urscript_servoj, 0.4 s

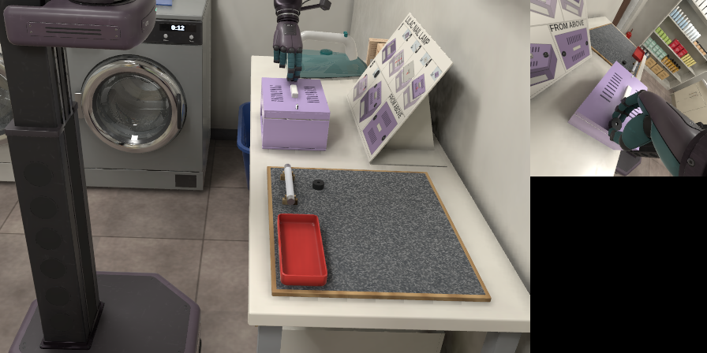R joints -18 76 40 73 113 -85 -16, 491 253 124, 0 1 -100, 4 -100 -1, 18, tips 17 30 124, 23 63 124, 6 63 124, -9 40 60, -21 39 54. Torso joints 878. Base. Camera 369 -1260 685, 4 86 -50, 100 -1 5
servoj([-0.3213, 1.3264, 0.6966, 1.2727, 1.9771, -1.4820, -0.2773])
rq_move(206)
set_thumb([0.017, 0.030, 0.124])
set_index([0.023, 0.063, 0.124])
set_middle([0.006, 0.063, 0.124])
set_ring([-0.009, 0.040, 0.060])
set_little([-0.021, 0.039, 0.054])
set_torso([0.878])
set_base([0.000, 0.000, 0.0000])

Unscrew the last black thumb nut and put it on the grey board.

servoj([-0.2589, 1.1374, 0.5935, 1.7490, 1.3518, -1.0131, -0.6861])
rq_move(245)
set_thumb([0.017, 0.048, 0.117])
set_index([0.022, 0.056, 0.122])
set_middle([0.006, 0.056, 0.121])
set_ring([-0.010, 0.041, 0.057])
set_little([-0.021, 0.040, 0.052])
set_torso([0.877])
set_base([0.000, 0.000, -0.0002])
